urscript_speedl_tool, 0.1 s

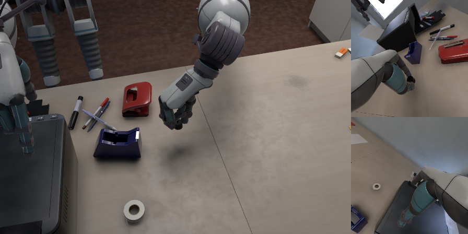R -280 461 370, 0 100 0, 24 0 -97, 83, tips 21 -14 152, 22 125 154, 8 54 93. L 12 674 539, 3 100 -8, 84 1 54, 8, tips 21 -38 153, 23 -79 155, 9 -54 82. Camera 764, 0 77 64, 100 -1 0

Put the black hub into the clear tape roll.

speedl(in_tool([0.001, 0.000, 0.000, 0.00, 0.00, 0.00]), a=5) # right
rq_move(76) # right
set_thumb([0.000, 0.000, 0.000]) # right
set_index([0.000, 0.000, 0.000]) # right
set_middle([0.000, 0.000, 0.000]) # right
speedl(in_tool([-0.114, -0.167, -0.067, 0.11, -0.19, 0.31]), a=5) # left
rq_move(255) # left
set_thumb([0.000, 0.000, 0.000]) # left
set_index([0.000, 0.000, 0.000]) # left
set_middle([0.000, 0.000, 0.000]) # left
